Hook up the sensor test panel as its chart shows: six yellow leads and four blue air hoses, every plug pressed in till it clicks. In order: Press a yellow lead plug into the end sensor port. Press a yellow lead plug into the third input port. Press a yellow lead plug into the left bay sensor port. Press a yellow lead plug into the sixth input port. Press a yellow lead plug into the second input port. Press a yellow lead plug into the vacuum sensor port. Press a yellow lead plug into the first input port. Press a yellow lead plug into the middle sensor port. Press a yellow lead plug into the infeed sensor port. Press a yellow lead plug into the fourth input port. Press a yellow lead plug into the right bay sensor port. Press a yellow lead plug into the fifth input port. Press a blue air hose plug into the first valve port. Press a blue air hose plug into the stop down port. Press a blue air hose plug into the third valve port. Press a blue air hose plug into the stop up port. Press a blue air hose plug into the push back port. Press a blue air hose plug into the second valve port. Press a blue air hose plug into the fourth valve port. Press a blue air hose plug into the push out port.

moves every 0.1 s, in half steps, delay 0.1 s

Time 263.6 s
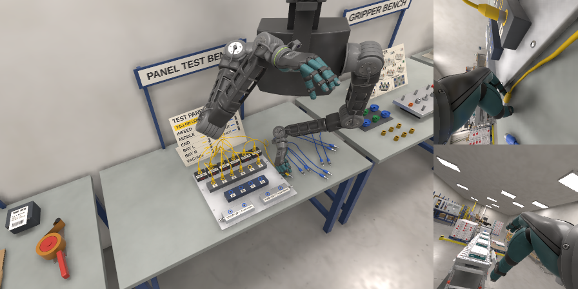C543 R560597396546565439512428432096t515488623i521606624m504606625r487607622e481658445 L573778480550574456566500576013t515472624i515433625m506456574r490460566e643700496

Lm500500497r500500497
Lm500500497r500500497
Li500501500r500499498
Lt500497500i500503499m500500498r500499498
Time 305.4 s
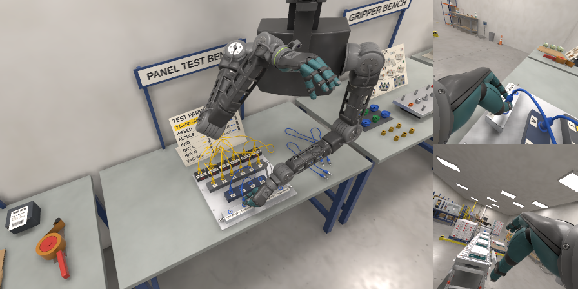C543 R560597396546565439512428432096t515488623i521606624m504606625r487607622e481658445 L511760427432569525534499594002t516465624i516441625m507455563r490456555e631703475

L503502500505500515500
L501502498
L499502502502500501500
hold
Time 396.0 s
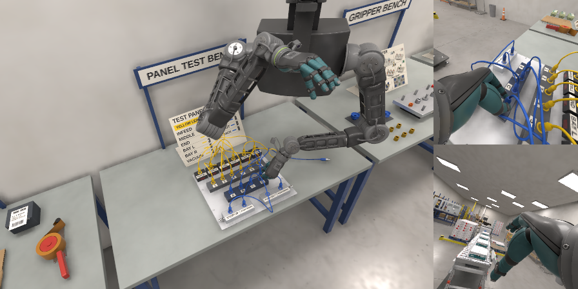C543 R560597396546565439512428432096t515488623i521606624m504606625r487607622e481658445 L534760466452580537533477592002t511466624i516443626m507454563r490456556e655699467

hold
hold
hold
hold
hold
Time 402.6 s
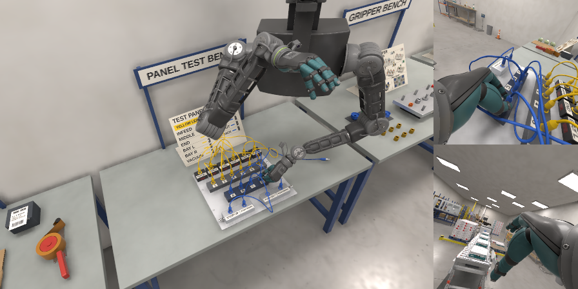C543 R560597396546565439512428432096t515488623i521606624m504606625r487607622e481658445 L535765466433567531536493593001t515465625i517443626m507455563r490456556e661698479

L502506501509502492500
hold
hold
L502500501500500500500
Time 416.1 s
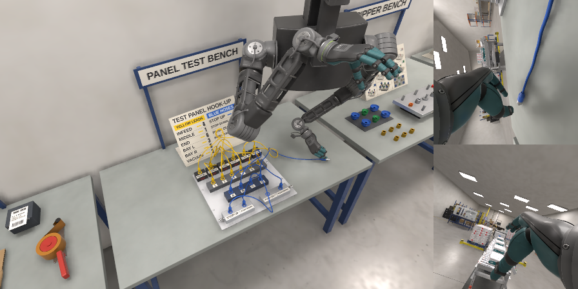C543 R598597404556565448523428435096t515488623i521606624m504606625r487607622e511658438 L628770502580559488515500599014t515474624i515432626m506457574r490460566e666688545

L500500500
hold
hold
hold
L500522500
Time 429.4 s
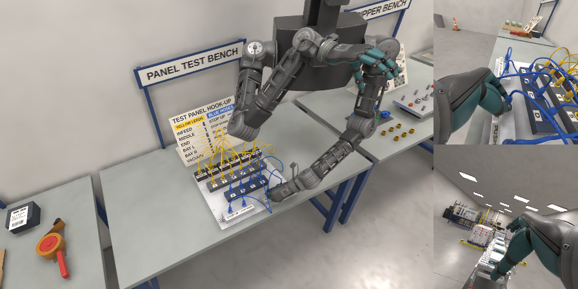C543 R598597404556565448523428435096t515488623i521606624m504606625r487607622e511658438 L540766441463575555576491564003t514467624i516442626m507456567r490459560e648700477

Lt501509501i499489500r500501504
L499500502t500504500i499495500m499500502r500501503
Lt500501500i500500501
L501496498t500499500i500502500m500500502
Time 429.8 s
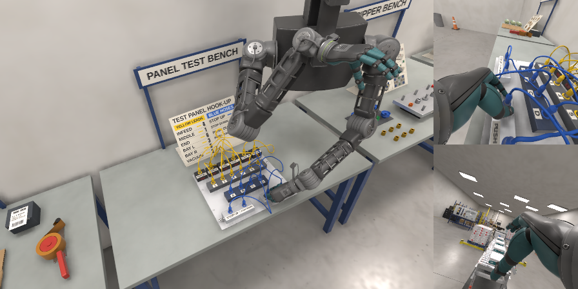C543 R598597404556565448523428435096t515488623i521606624m504606625r487607622e511658438 L541766441464575555576490564016t515474624i515431625m506456571r490460566e648700477

L509480487m500500502
L518462470m500500502
L525446456499500502500m500500502
L530434447497500503500
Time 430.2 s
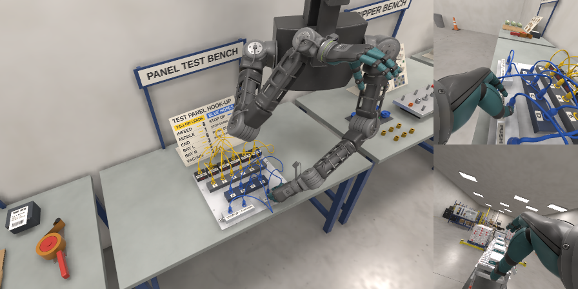C543 R598597404556565448523428435096t515488623i521606624m504606625r487607622e511658438 L543761437463575555576490564014t515474624i515433625m506456573r490460566e650700476

L534428442496500505500
L536428441495500506500
L534430442495500506500
L528434447495500506500
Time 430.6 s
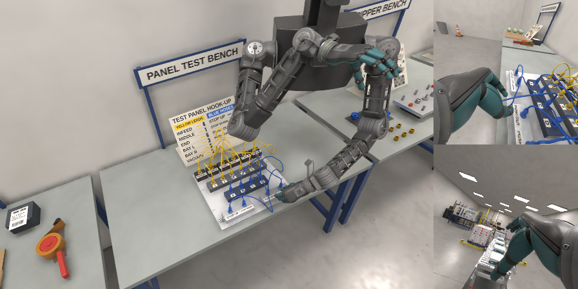C543 R598597404556565448523428435096t515488623i521606624m504606625r487607622e511658438 L550745424460576552576496564014t515474624i515433625m506456574r490460566e657698471

L522444453498500506500
L517456462499502504500
L510474479
L502492494499500502500
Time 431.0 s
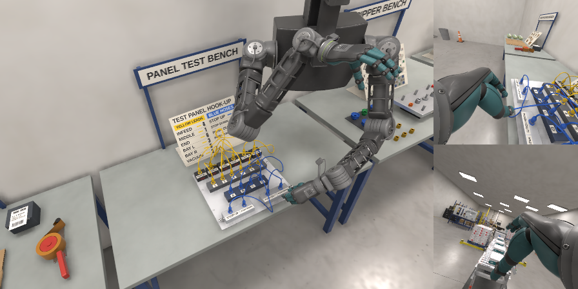C543 R598597404556565448523428435096t515488623i521606624m504606625r487607622e511658438 L555734415458575551577500564014t515474624i515433625m506456574r490460566e661696466

hold
hold
hold
hold
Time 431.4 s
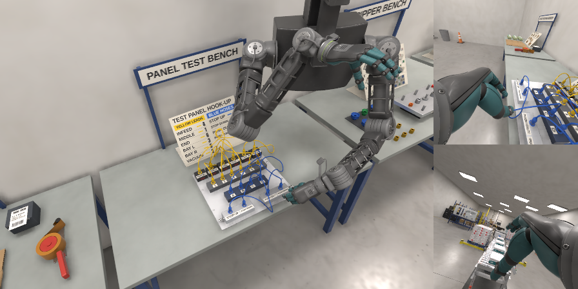C543 R598597404556565448523428435096t515488623i521606624m504606625r487607622e511658438 L555734415458575550577500564014t515474624i515433625m506456574r490460566e661696466

hold
hold
hold
hold
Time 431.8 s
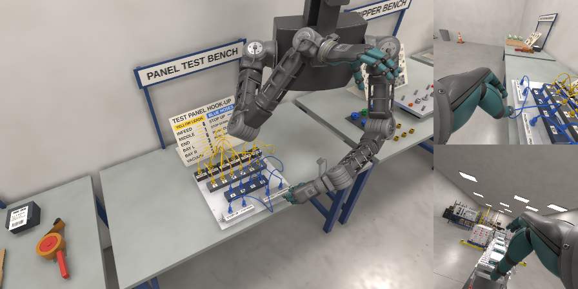C543 R598597404556565448523428435096t515488623i521606624m504606625r487607622e511658438 L555734415458575550577500564014t515474624i515433625m506456574r490460566e661696466

hold
hold
hold
hold
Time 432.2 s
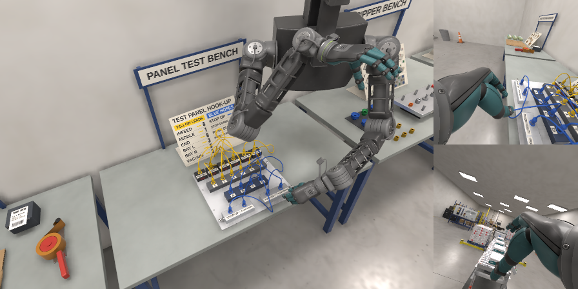C543 R598597404556565448523428435096t515488623i521606624m504606625r487607622e511658438 L555734415458575550577500564014t515474624i515433625m506456574r490460566e661696466

done
